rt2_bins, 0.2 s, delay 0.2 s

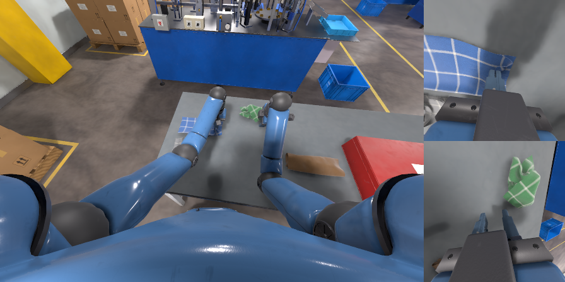R 590 -271 893, 36 -4 -93, 92 -12 36, 35. L 621 -27 821, 1 1 -100, -13 -99 -1, 2. Base. Head 0 58. Camera 99 0 1482, 53 0 -85, 0 -100 0

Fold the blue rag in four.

0 128 128 128 128 128 128 159 128 127 128 130 128 128 206 128 128 128 128 128
